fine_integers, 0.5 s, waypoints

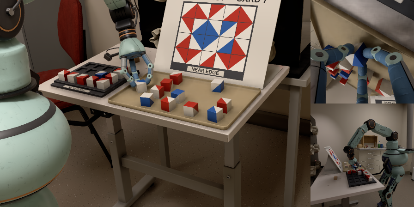R 476 14 748, -34 -41 -85, 94 -23 -26, 24, tips 0 -24 147, 8 5 146, -23 14 146. Base. Camera -538 -780 1312, 72 52 -45, 55 -83 -9
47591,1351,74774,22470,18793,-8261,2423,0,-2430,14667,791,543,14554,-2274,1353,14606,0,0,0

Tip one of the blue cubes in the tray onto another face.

47593,1352,74749,22475,18790,-8245,3170,0,-2831,14676,1146,728,14550,-2623,1529,14619,-18,12,2
